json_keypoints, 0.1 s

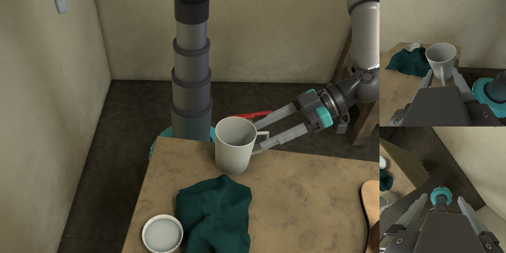R 400 13 1177, 0 0 -100, 0 -100 0, 80. L 188 422 944, 71 -49 -50, -57 -82 -1, 47. Camera 634 668 1473, -47 -51 -72, -73 68 0
{"right": {"points": [400.4, 12.7, 1297.3, 400.4, 62.7, 1177.3, 400.4, -37.3, 1177.2]}, "left": {"points": [101.9, 481.0, 1003.4, 168.2, 394.3, 943.3, 206.9, 449.6, 944.0]}}

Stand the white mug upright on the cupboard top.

{"left": {"points": [94.3, 485.9, 1009.4, 160.6, 399.2, 949.3, 199.3, 454.5, 950.0]}}
